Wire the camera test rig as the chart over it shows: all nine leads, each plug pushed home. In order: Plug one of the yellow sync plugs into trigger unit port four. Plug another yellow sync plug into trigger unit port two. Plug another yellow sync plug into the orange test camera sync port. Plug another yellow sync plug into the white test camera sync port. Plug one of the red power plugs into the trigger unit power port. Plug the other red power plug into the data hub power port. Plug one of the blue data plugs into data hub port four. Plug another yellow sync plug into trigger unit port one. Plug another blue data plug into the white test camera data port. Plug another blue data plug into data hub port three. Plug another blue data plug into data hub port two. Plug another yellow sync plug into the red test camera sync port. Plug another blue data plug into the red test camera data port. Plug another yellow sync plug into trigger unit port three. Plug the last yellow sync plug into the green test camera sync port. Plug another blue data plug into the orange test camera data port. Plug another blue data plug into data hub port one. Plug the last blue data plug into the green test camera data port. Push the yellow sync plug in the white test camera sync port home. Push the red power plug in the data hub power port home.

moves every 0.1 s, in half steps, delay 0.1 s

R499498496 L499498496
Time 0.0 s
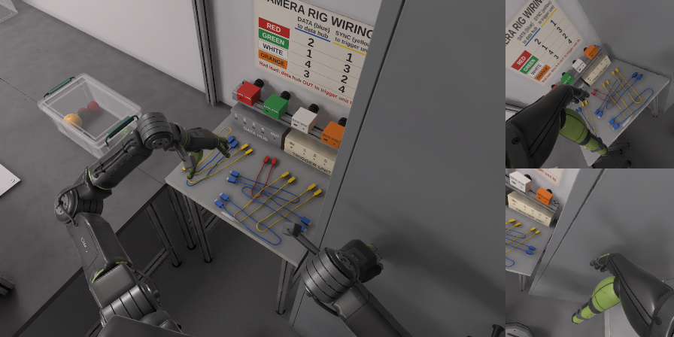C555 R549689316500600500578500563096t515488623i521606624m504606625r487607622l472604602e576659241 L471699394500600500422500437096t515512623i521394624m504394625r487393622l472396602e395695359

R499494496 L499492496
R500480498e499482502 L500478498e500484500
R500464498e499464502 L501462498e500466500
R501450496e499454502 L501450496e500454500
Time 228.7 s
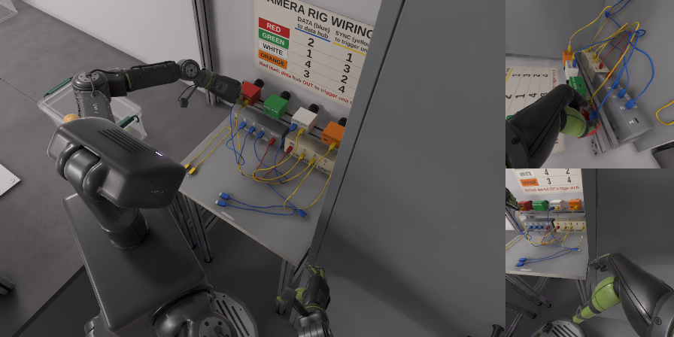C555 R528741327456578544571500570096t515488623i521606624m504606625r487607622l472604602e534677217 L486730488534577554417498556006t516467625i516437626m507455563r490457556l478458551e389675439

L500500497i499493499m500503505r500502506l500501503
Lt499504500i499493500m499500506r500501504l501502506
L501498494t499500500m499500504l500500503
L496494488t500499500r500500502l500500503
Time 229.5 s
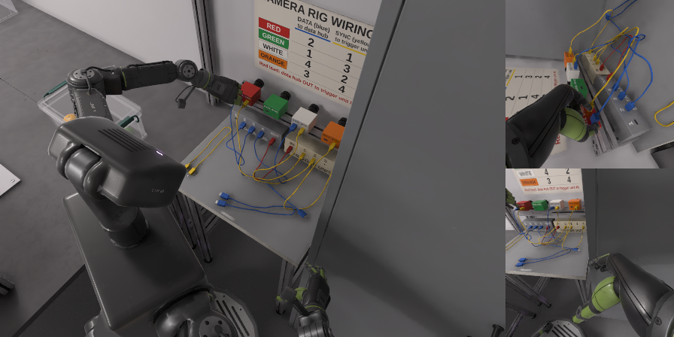C555 R528741327456578544571501570096t515488623i521606624m504606625r487607622l472604602e534677217 L484728484534577554416499554015t515473624i515429626m506457570r490459563l478460558e386670438

L443476442497470502500i500505499m500500502r500500502
L454482452498472501500m500500502e477418470
L471490462497478500500i500503500r500501501l501501501e491446480
L478494469496480501500m500499502r500501501e489470484
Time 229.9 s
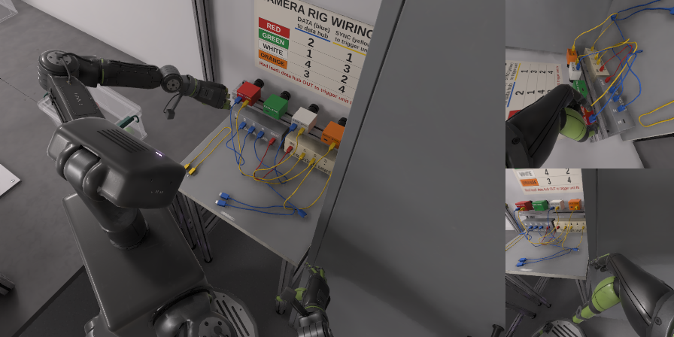C555 R528741327456578544571500570096t515488623i521606624m504606625r487607622l472604602e534677217 L473723474522578559407498538013t515473624i515432625m506457572r490459565l478460559e378651431

L478496472496478501500t500498500i500503500e481496484
L480502475496468501500t501494499i501506499m500499500e474526487
L482508478494458502500t500498500i500503500m500500501e479542495
L485512479491448501500t500494498i501507498m500500499r500500499l500500499e495540506
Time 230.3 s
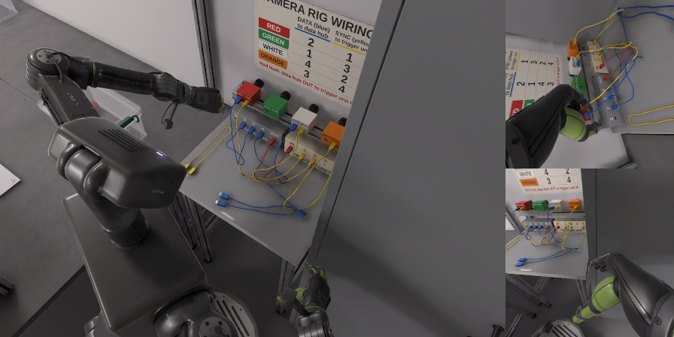C555 R528741327456578544571500570096t515488623i521606624m504606625r487607622l472604602e534677217 L468723468511580559402498520010t515471624i515435625m506457574r490460566l479461560e374650428

L488514479490442500500t501487496i502514495m500500497r500500497l500500497
L491516480490440497500t499502501i499498501m500500501r500500501l500499500
L488518479490440497500m500500502r500500501l500500501
L486518480490440497500m500500502r500500502
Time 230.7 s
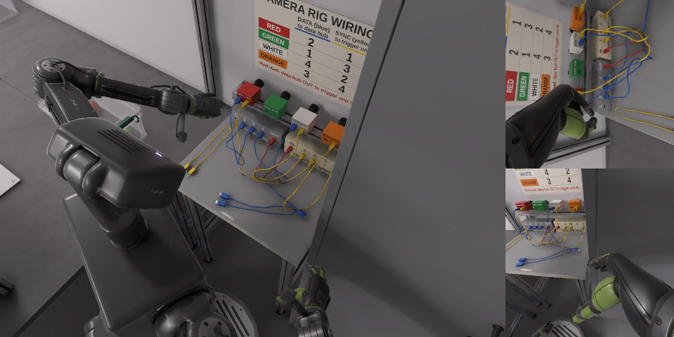C555 R528741327456578544571500570096t515488623i521606624m504606625r487607622l472604602e534677217 L464727463488584553402499479000t516462622i517445623m506457572r490460564l479461558e375658430

L486518480492440496500t500503501
L486520480492440496500i500499500
L486520480492440496500
L485520481493440493500
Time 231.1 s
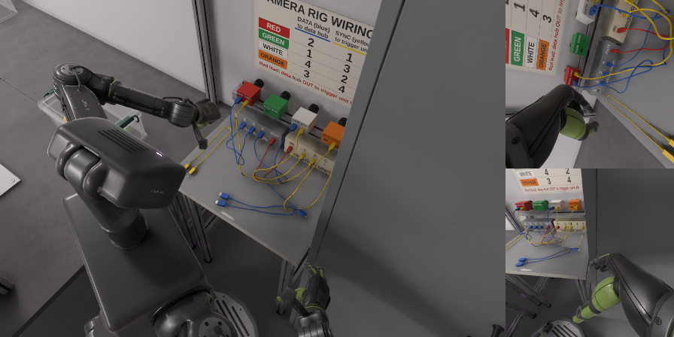C555 R528741327456578544571500570096t515488623i521606624m504606625r487607622l472604602e534677217 L461730459472587540418500443009t515471625i515436626m506457574r490460566l479461560e382666436

L482520481493440493500
L482520481495440493500
L481520479497440492500
L481520479496440491500
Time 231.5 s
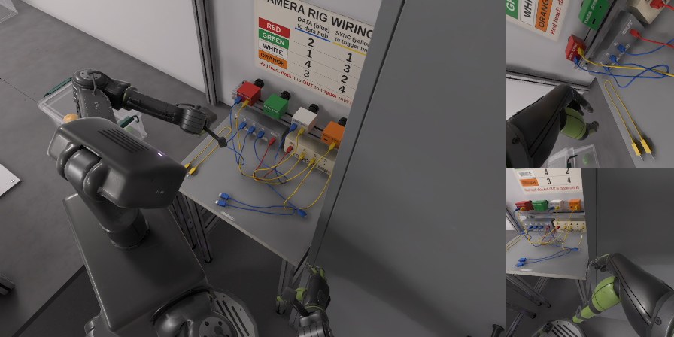C555 R528741327456578544571500570096t515488623i521606624m504606625r487607622l472604602e534677217 L457736454463591518456500410009t515471625i515436626m506456574r490460566l479461560e390674440

L479520480496440491500
L479520480499440491500
L479520480501440492500
L479518480503440490500
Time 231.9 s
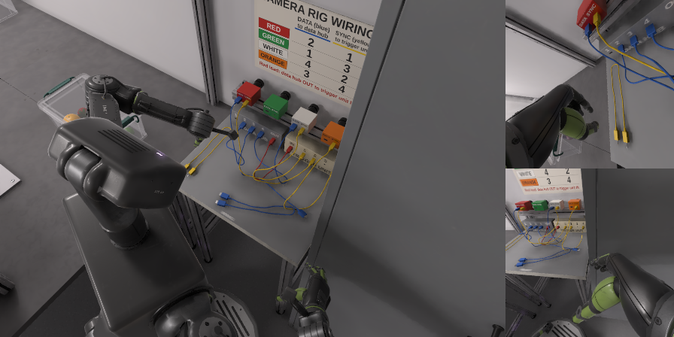C555 R528741327456578544571500570096t515488623i521606624m504606625r487607622l472604602e534677217 L452741449466594500500500400009t515471625i515436626m506456574r490460566l479461560e395680441

L479518480503440490500e514510502
L478520479503442490500e512500504
L480520478504442492500e511496505
L481526479505446494500
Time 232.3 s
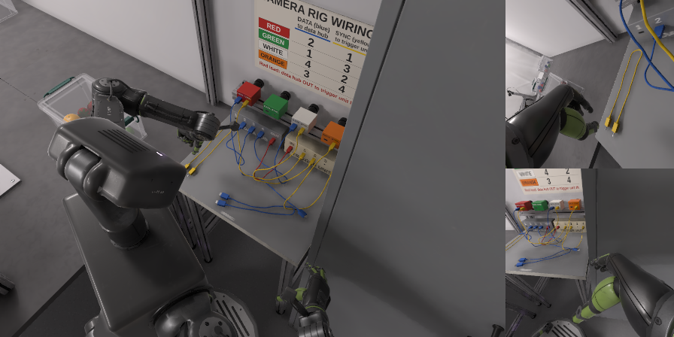C555 R528741327456578544571500570096t515488623i521606624m504606625r487607622l472604602e534677217 L449745445475596489539500408009t515471625i515436626m506456574r490460566l479461560e398683442

L486534483504454495500
L488546486500462497500
L493554490500470500500
L495550493500478500500
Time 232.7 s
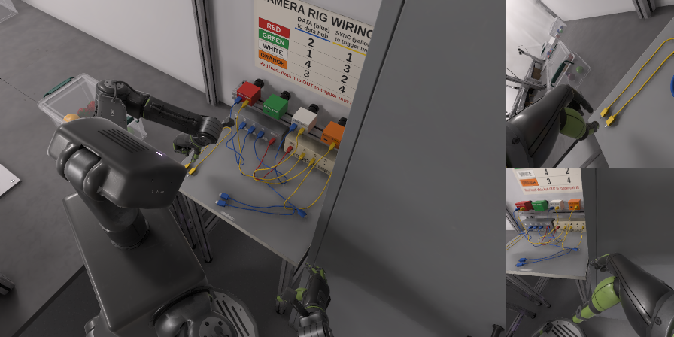C555 R528741327456578544571500570096t515488623i521606624m504606625r487607622l472604602e534677217 L445753441485598484573500431009t515471625i515436626m506456574r490460566l479461560e400685442

L497538495500486500500
L496520498502492499500
L499506498
hold
